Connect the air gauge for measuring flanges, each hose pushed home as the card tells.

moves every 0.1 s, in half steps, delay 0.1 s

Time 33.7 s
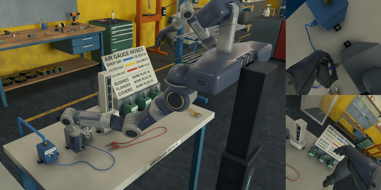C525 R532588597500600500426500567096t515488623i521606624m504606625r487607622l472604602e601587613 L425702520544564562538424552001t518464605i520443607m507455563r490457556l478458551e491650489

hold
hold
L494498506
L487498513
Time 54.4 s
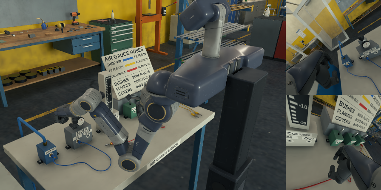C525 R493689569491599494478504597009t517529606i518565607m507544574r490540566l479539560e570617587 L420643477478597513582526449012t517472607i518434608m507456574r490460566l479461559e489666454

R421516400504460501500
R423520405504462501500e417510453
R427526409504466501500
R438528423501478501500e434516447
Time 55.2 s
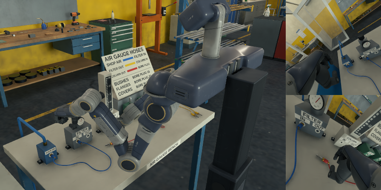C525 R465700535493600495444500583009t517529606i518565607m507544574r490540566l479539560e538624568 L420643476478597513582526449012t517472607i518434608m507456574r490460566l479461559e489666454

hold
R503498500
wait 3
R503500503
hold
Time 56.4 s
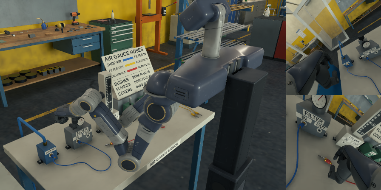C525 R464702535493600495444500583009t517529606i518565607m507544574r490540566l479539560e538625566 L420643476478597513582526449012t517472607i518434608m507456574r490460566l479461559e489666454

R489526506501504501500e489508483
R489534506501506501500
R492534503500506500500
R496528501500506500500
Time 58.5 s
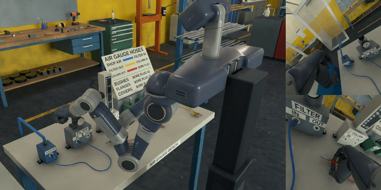C525 R462707537491599490457505590000t517536605i519558607m507544568r490540561l479539555e536629562 L420643476478597514582526449012t517472607i518434608m507456574r490460566l479461559e489666454

R529462531459554502500m500500497r500501497l500501498e546508539
R534470536458556503500
R537478539456556505500m500500497r500501498l500501498e560518536
R539486543456556502500
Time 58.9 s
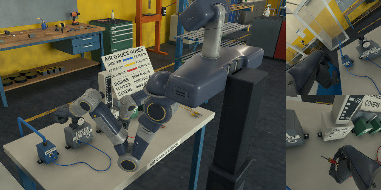C525 R468699544477590463499538593000t518536605i518558607m507544565r490541558l479540552e549631573 L420643476478597514582526449012t517472607i518434608m507456574r490460566l479461559e489666454

R537492545456556502500
R536500543458556503500m500501499r500501499l500501499
R533506546458558503500e565532508
R527510546456558502500
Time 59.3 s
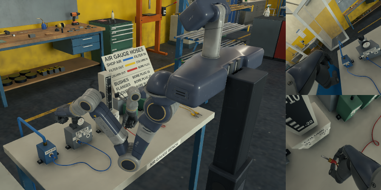C525 R474698552459577451530562572000t518536605i518558607m507544563r490542557l478541551e561637575 L420643476478597514582526449012t517472607i518434608m507456574r490460566l479461559e489666454

R516514547465546502500t502516491r499501499
R502518541479526502500
R496514530490512502500
R496506513
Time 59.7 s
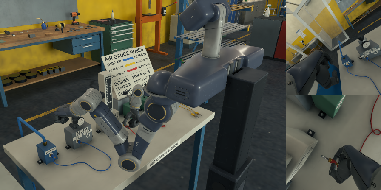C525 R476701562443565449547576545001t518536605i518558607m507545562r490542556l478542551e570642575 L420643477478597513582526449012t517472607i518434608m507456574r490460566l479461559e489666454

hold
hold
hold
hold
R492500506
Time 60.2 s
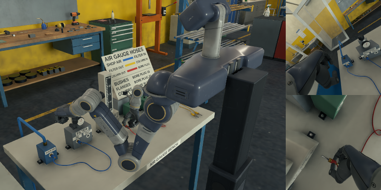C525 R475701563443564449547576544001t518536605i518558607m507545562r490543556l478542551e570642575 L420643476478597513582526449012t517472607i518434608m507456574r490460566l479461559e489666454

R480500514501500501500
R479498516
R482496516
R485496513
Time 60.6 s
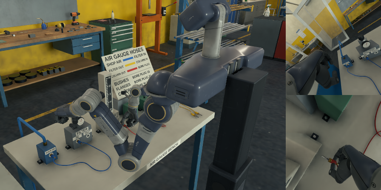C525 R472702565443564449547576545001t518536605i518558607m507545562r490543556l478542551e567641574 L420643477478597513582526449012t517472607i518434608m507456574r490460566l479461559e489666454

R489498511
R492498509
R494498506
R497500503
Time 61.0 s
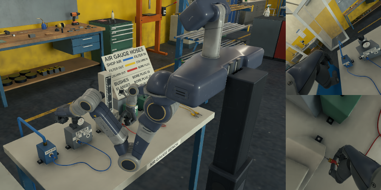C525 R469701568443564449546576545001t518536605i518558607m507545562r490543556l478542551e563640574 L420643476478597513582526449012t517472607i518434608m507456574r490460566l479461559e489666454

Re496492504
R503498500
hold
hold
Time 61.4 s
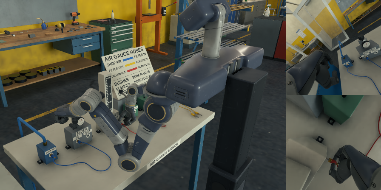C525 R468701569443565450546576545001t518536605i518558607m507545562r490543556l478542551e563639575 L420643476478597513582526449012t517472607i518434608m507456574r490460566l479461559e489666454

hold
hold
R503500497
hold
hold
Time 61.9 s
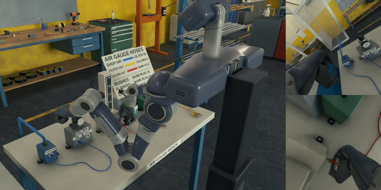C525 R468702568443564450546576545001t518536605i518558607m507545562r490543556l478542551e563639575 L420643476478597513582526449012t517472607i518434608m507456574r490460566l479461559e489666454

hold
R494498506
R486498514
R483498517
R483498517
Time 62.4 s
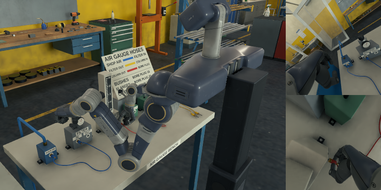C525 R467702570443565449547576545001t517536605i518558607m507545562r490543556l478542551e561638574 L420643476478597513582526449012t517472607i518434608m507456574r490460566l479461559e489666454

R485498516
R482496519501500501500
R480496520
R482496519
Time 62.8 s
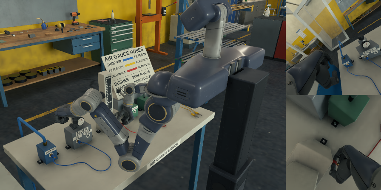C525 R465702572443565449547576545000t516536605i518558607m507545562r490543556l478542551e557637573 L421642476478597514582526449012t517472607i518434608m507456574r490460566l479461559e489666454

R487496516
R492496511
hold
R493496510
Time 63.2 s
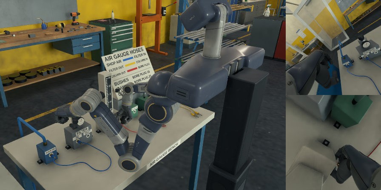C525 R463702573443565449547576545000t515536605i518558607m507545562r490543556l478542551e555636573 L420642476478597514582526449012t517472607i518434608m507456574r490460566l479461559e489666454

R497496506
R504496501
R506496500
R506496497
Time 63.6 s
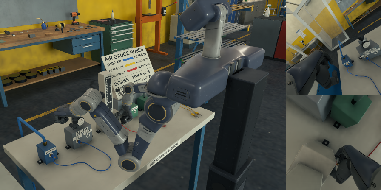C525 R463702573443565450547576545000t516536605i518558607m507545562r490543556l478542551e556637573 L420643476478597513582526449012t517472607i518434608m507456574r490460566l479461559e489666454

R506496497
hold
hold
Rt503516492i504483489r500501500
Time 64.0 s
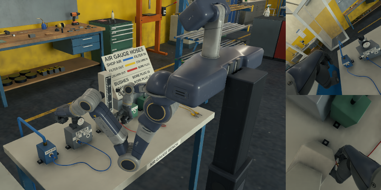C525 R463701573443565450546576545001t517536605i518558607m507545562r490543556l478542551e557637573 L420643477478597513582526449012t517472607i518434608m507456574r490460566l479461559e489666454

Rt502512494i503487492
R503498500t501504498i501495498r500500499
Rt500499500i500501500r500499500
R504498499t500498500i500502500
R507496499t500497501i500503499
R518488501t500496501i500503499
R533478504t500494501i499507500m500499505r500499504l501498502
